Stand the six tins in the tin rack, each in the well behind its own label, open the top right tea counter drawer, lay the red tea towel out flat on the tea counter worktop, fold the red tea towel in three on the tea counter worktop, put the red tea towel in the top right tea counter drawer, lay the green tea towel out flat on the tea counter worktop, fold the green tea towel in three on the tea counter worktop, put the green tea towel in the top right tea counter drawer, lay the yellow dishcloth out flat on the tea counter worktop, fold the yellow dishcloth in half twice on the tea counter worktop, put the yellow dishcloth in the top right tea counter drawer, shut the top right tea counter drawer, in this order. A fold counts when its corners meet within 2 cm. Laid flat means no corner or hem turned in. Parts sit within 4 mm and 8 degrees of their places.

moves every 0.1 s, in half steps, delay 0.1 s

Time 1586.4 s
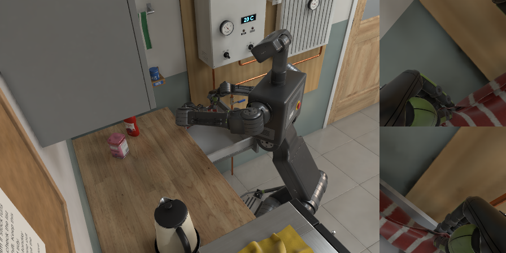C539 R512781649498599513451488586000t515540625i522553626m503551625r487547622l472549610e597756636 L471780628473588539540547421000t515459625i526449626m503447626r488453622l472451610e474710526

R502522497 L502520497
R502506497 L502506497498500499500
R501496498500500500500
hold
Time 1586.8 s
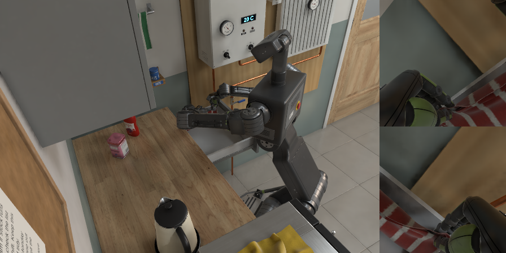C539 R512784648500599510451491587000t515540625i522553626m503551625r487547622l472549610e597757636 L471783628474590536541544420000t515459625i526449626m503447626r488453622l472451610e475713526

hold
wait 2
R499508497498500499500 L498506496498500499500
R497518493497498498500 L496516495497500498500
R497520493495498497500 L497520493495500497500
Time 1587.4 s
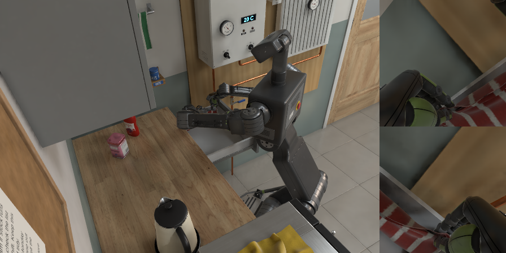C539 R511785648501600509451492587000t515540625i522553626m503551625r487547622l472549610e597757635 L471784628474590535541543420000t515459625i526449626m503447626r488453622l472451610e475713526

R500518493 L501518491
R504514490497500498500 L503514488497500498500
R504514486497500498500 L504514486497500498500
R505512484 L508512484497500498500
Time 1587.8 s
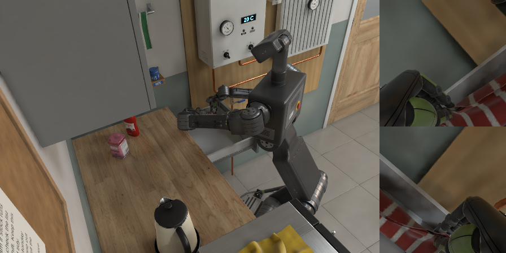C539 R512790647503600506450496586000t515540625i522553626m503551625r487547622l472549610e597758634 L471788626476592532542540418000t515459625i526449626m503447626r488453622l472451610e475715526

R507512481498500499500 L510512480
R510512480497500498500 L508512479496500500500
R510512480497500498500 L507512481
R509512482497500498500 L508512484497500498500
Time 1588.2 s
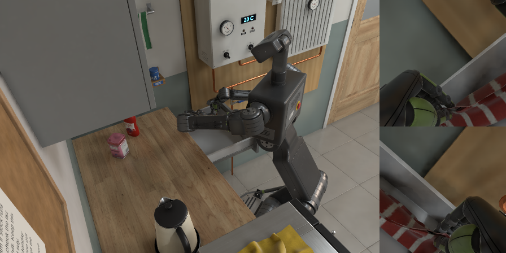C539 R513793643504600504450498587000t515540625i522553626m503551625r487547622l472549610e598760632 L472791622477593530542537417000t515459625i526449626m503447626r488453622l472451610e475716524

R508512484497500498500 L509512482497500498500
R508512484497500498500 L509510482497500498500e499500497
R509510482497500498500 L509510482497500498500e498494499
R509510482497500498500 L508510484497500498500
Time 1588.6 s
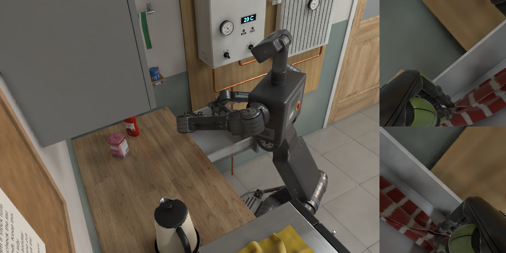C539 R515796640505600501450501587000t515540625i522553626m503551625r487547622l472549610e599761631 L474794619478594528543535416000t515459625i526449626m503447626r488453622l472451610e474716523

R509512482497500498500 L509512482497500498500
R508510484 L507510481
R507510481498500499500 L507510481498500499500
R507510481497500498500 L509510482498500499500
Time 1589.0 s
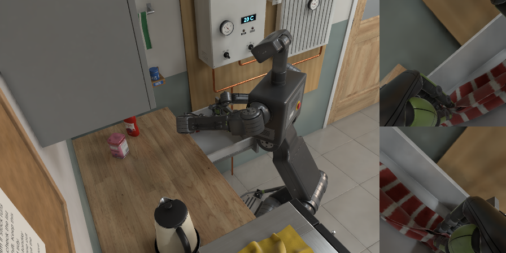C539 R516799636506600499450504586000t515540625i522553626m503551625r487547622l472549610e600762629 L476797615479594526543533416000t515459625i526449626m503447626r488453622l472451610e474717521

R509510482 L509510482497500498500
R509510482498500499500 L509510482
R509510482498500499500 L509510482497500501500
R509510482498500499500 L509510482497500501500
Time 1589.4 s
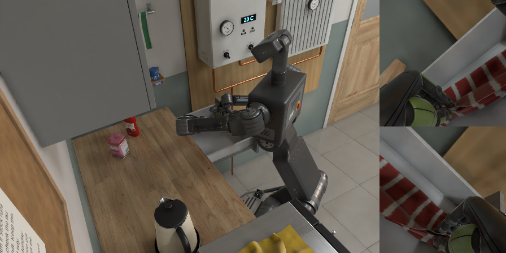C539 R518801632507600497450506586000t515540625i522553626m503551625r487547622l472549610e602764627 L477800612480595524543530415000t515459625i526449626m503447626r488453622l472451610e474719520

R509510482498500499500 L509510482498500499500
R509510482498500499500 L509510482
R509510482498500499500 L509510482498500499500
R509510482498500499500 L509510482
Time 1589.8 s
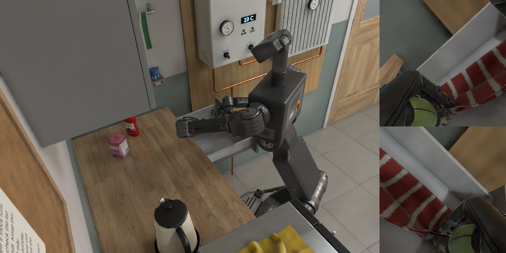C539 R520804629508600496450508586000t515540625i522553626m503551625r487547622l472549610e603765625 L479802608481595523543529415000t515459625i526449626m503447626r488453622l472451610e473720517

R508510484498500499500e501500498 L509510482498500499500e499500497
R505506489 L506506487498500499500e500498500
hold
hold
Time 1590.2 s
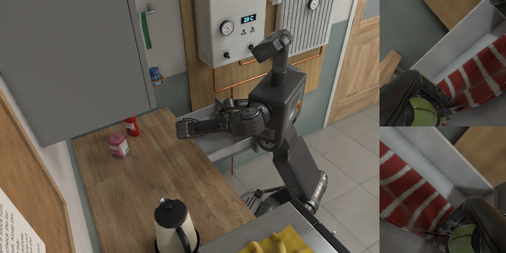C539 R521806626509600495450508586000t515540625i522553626m503551625r487547622l472549610e603765625 L480804605481596522544528414000t515459625i526449626m503447626r488453622l472451610e473720517

hold
hold
R503500495 L502500497
R505500492t503523490i498486494m501495497r500502500l500502500 L504500493t502477490i494511495m501507496r500498500l500498500
R505500492t501505497i499500499m501504499r500508500l499508500 L505500492t501496497i495499499m501498498r500492500l499491500
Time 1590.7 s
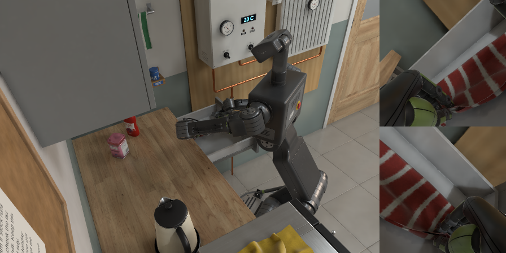C539 R521806625509599495450509586000t515540625i523553626m503551625r487548622l472549610e604765625 L481805605481596522544528414000t515459625i525449626m503446626r488452622l472451610e473721516

R505500492t500498499i498503499m501504500r500508500l500508500 L504500490t500503499i496497499m501498499r500492500l500491500
R505500492t500487500i499515500m501513500r500516500l500515500 L504500490t501514499i499485500m501489499r500489500l500483500
R505500492t500491501i499507499m501507501r500507500l501506500 L504500490t502509500i498492499m500495500r500494500l500494500
R505500492t500486500i499512499m500513500r500509499l500509500 L505500492t501514500i499487499m500488500r500488500l500493500
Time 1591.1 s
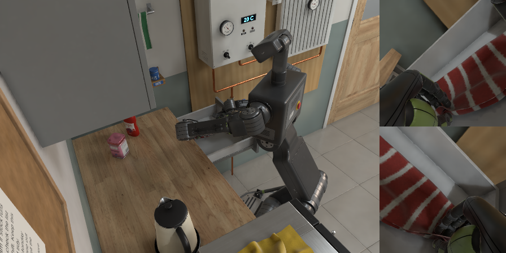C539 R522806624509599495450509586016t515532625i521564626m504562625r487562622l473563610e604765624 L481805603481596522544528414016t515468624i521437625m504438625r488441622l472436610e473721515

R505500492t500495500i500503499m500504500r500504500 L505500492t500506500i499496500m500495500r500492500l501495499
R505498492t500492500i500508500m500508500r500510500l500509500 L505498492t500508500i500492500m500491500r500489500l501491500
R505498492t500496500i500504500m500504500r500507500l500507499 L505498492m500495500l500492500
R505500492t500492500i500508500m500508500r500509500l500510499 L505500492t500507500i500493500m500493500r500492500l500491500
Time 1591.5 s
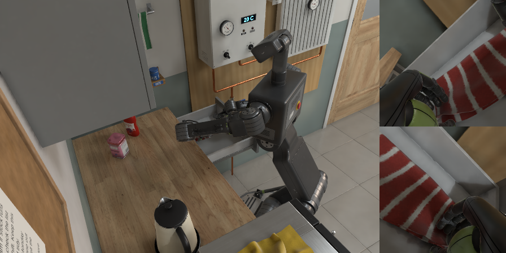C539 R523807622509600495450509586033t515523625i521571625m504571625r487571622l473572609e605766624 L482805601481596522544528414034t515477624i521429625m504429625r488429622l472427610e473722514

R505500492 L504500493
Rl500504500 L503500495m500497500
L502498497
R501490498 L501490498
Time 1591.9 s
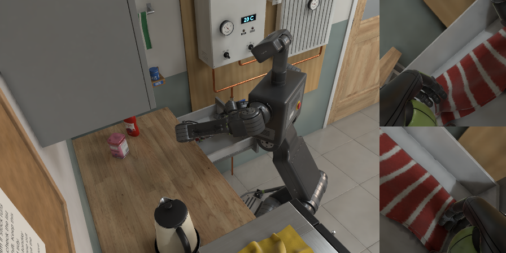C539 R524807621509599495450509586044t515518624i521576625m504576625r487576622l473579609e605766623 L483805600481596522544528414042t515481624i521424625m504424625r487424622l472422609e473722513

R501480498 L501480498t500502501
R501466498 L501466498e492472502
R501454498 L501452498
R501440498 L500440500
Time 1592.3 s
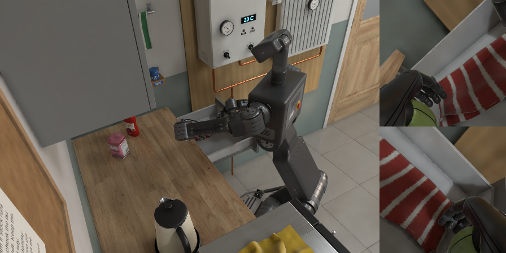C539 R524800621509600495450509586044t515518624i521576625m504576625r487576622l473579609e604765624 L483799600481596522544528414044t515483625i521424625m504424625r487424622l472422609e471717513

R501436498 L500438500
R501458498 L501458498
L503484499
hold
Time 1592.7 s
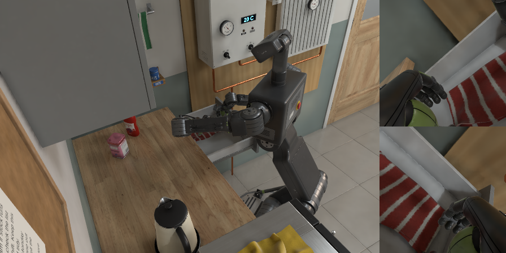C539 R524792621509600495450509586044t515518624i521576625m504576625r487576622l473579609e601765625 L483791600482596522544528414044t515483625i521424625m504424625r487424622l472422609e470711511

hold
R500472504502500501500 L500472504e497476505
R499446509503500502500 L496448510503500502500e493458503
R500436512505500503500 L495438511
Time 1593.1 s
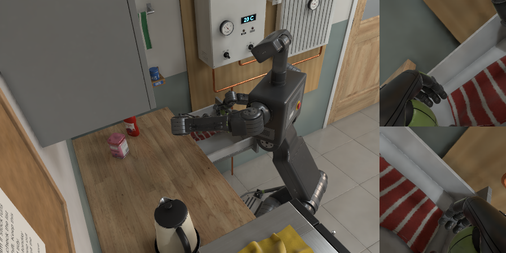C539 R523787622508600496450507586044t515518624i521576625m504576625r487576622l473579609e599764626 L482785602481596523543529415044t515483625i521424625m504424625r487424622l472422609e469707512

R501440513506500501500e477482521 L496440510503500502500
R498442511505498503500e475464543 L496442510
R499446509505498503500e475424586 L499446506502500501500
R503446511505498503500e477400601 L495446504503500502500
